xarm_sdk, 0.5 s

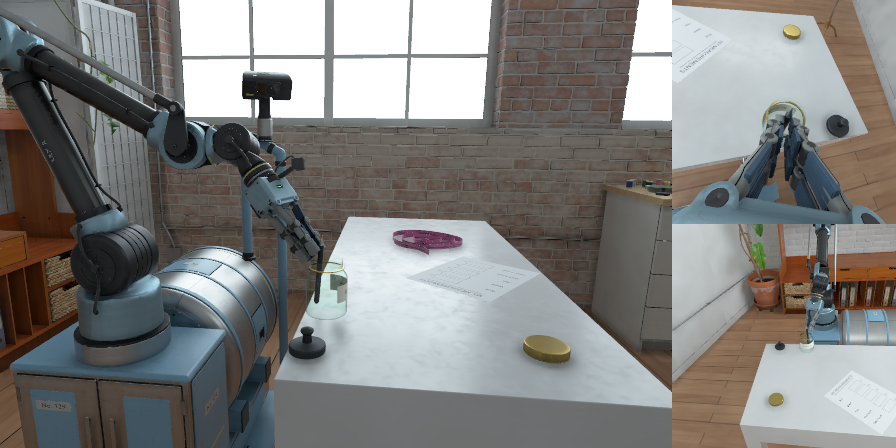R 323 440 125, 24 61 -75, 93 -36 0, 9. Camera 1150 585 346, -97 -11 -20, -11 99 1
arm.set_servo_cartesian([322.8, 440.3, 125.0, 179.9, -41.2, 69.2])
arm.set_gripper_position(63)

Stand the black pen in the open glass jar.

arm.set_servo_cartesian([323.1, 439.3, 125.4, 179.4, -41.2, 69.5])
arm.set_gripper_position(347)
